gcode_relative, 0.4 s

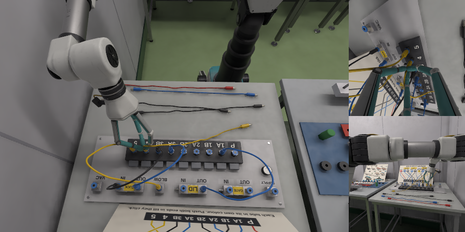R 592 -480 91, 39 20 -90, -61 79 -9, 2, tips 0 -8 199, 6 3 197, -6 5 200. Base. Camera 762 -381 654, -43 0 -90, 3 100 -1

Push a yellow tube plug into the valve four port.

G91 G1 X-7.3 Y-0.6 Z2.6 A0.0 B0.0 C0.0 S28.8
M100 (thumb) 0.0 -7.0 0.6
M100 (index) 5.7 3.0 1.5
M100 (middle) -8.6 4.7 0.8
